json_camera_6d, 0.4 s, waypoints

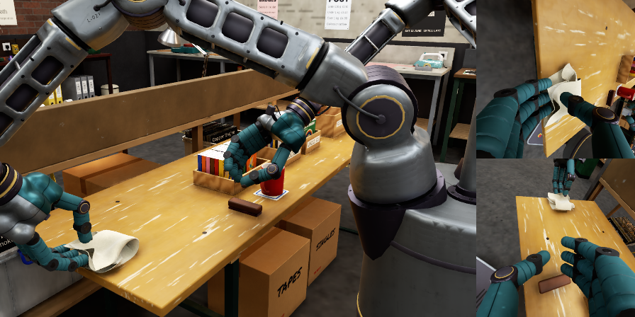R 11 45 1190, -69 72 -12, -62 -50 60, 25, tips 0 -28 232, 37 25 235, 0 25 234, -37 25 235. L -393 207 991, 32 61 72, 47 -77 44, 20, tips 0 25 232, 37 -21 234, 0 -24 235, -37 -23 235. Camera 580, 1 -94 -33
{"right": {"position": [0.011, 0.045, 1.190], "rotation": [-0.372, -0.490, -0.788, -0.623, -0.498, 0.603], "gripper": 0.025, "thumb": [0.000, -0.028, 0.232], "index": [0.037, 0.025, 0.235], "middle": [0.000, 0.025, 0.234], "ring": [-0.037, 0.025, 0.235]}, "left": {"position": [-0.393, 0.207, 0.991], "rotation": [-0.823, -0.193, 0.534, 0.467, -0.765, 0.443], "gripper": 0.020, "thumb": [0.000, 0.025, 0.232], "index": [0.037, -0.021, 0.234], "middle": [0.000, -0.024, 0.235], "ring": [-0.037, -0.023, 0.235]}}

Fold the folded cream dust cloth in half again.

{"right": {"position": [0.011, 0.045, 1.190], "rotation": [-0.372, -0.490, -0.788, -0.623, -0.498, 0.603], "gripper": 0.025, "thumb": [0.000, -0.028, 0.232], "index": [0.037, 0.026, 0.235], "middle": [0.000, 0.026, 0.234], "ring": [-0.037, 0.024, 0.235]}, "left": {"position": [-0.410, 0.207, 0.964], "rotation": [-0.825, -0.191, 0.531, 0.482, -0.730, 0.485], "gripper": 0.025, "thumb": [0.000, 0.027, 0.232], "index": [0.037, -0.025, 0.235], "middle": [0.000, -0.025, 0.235], "ring": [-0.037, -0.024, 0.235]}}
